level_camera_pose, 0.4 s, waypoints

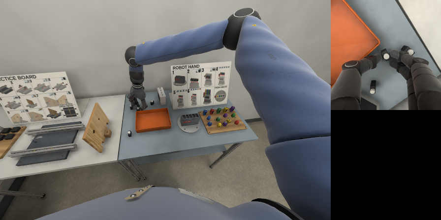R -188 579 530, -13 99 -4, -81 -8 58, 20, tips 0 -22 176, 15 21 178, -15 21 178. Base. Camera 612, 0 75 66, 100 0 0
R453645383487599496419492558020t500500500i500500500m500500500 B500500500

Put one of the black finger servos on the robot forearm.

R453645382487599496418492557006t500508500i500492500m500492500
